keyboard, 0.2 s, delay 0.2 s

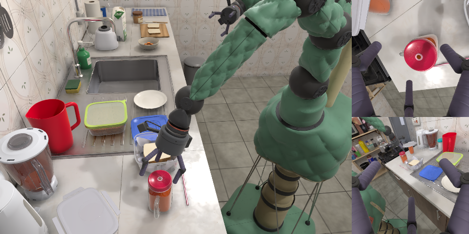R 212 398 1216, -52 7 -85, -83 -29 48, 102. L -42 607 508, -35 91 -23, -11 21 97, 102. Camera 773, 1 62 79, 100 -2 0

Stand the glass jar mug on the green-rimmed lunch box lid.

L> a5 f14 s4
